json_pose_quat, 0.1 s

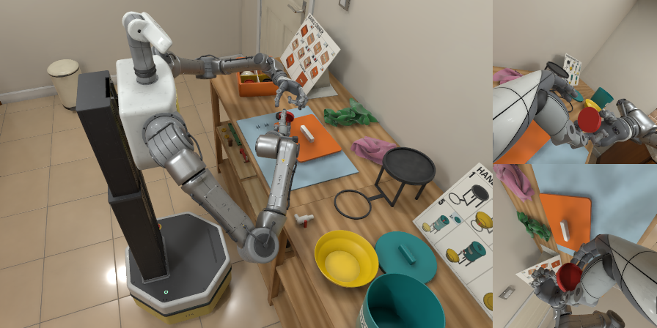R 532 -22 1066, 48 84 26, 22 17 -96, 53, tips 13 15 134, 26 85 135, 7 84 135, -11 44 64. L 565 38 1085, -49 -83 -26, -84 53 -10, 75, tips 11 -5 134, 25 -97 136, 7 -96 136, -11 -43 71. Base. Camera 83 -1002 1919, 20 66 -72, 96 -28 0
{"right": {"position": [0.532, -0.022, 1.066], "rotation": [0.754, -0.596, 0.125, -0.248], "gripper": 0.053, "thumb": [0.013, 0.015, 0.134], "index": [0.026, 0.085, 0.135], "middle": [0.007, 0.084, 0.135], "ring": [-0.011, 0.044, 0.064]}, "left": {"position": [0.565, 0.038, 1.085], "rotation": [0.510, 0.358, -0.709, 0.331], "gripper": 0.075, "thumb": [0.011, -0.005, 0.134], "index": [0.025, -0.097, 0.136], "middle": [0.007, -0.096, 0.136], "ring": [-0.011, -0.043, 0.071]}, "base": [0.000, 0.000, 0.000]}

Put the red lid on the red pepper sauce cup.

{"right": {"gripper": 0.039, "thumb": [0.013, 0.020, 0.134], "index": [0.026, 0.082, 0.134], "middle": [0.007, 0.082, 0.134]}, "left": {"position": [0.563, 0.031, 1.083], "rotation": [0.508, 0.358, -0.708, 0.336], "ring": [-0.011, -0.043, 0.072]}}
